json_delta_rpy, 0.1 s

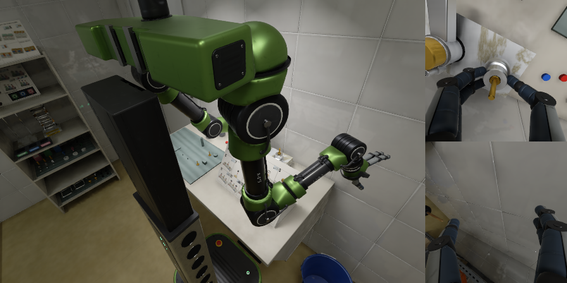R 539 -436 294, 78 -37 -50, 51 -9 86, 126, tips 0 -75 146, 12 74 147, -12 74 147. L 599 199 106, 3 -9 -100, -31 95 -9, 33, tips 0 25 144, 12 -25 146, -12 -25 146. Base. Camera -224 -471 939, 48 63 -61, 73 -67 -12

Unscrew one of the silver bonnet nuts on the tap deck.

{"left": {"rotation": {"roll": 0.0, "pitch": 0.1, "yaw": 0.5}, "grip": 0.15}}
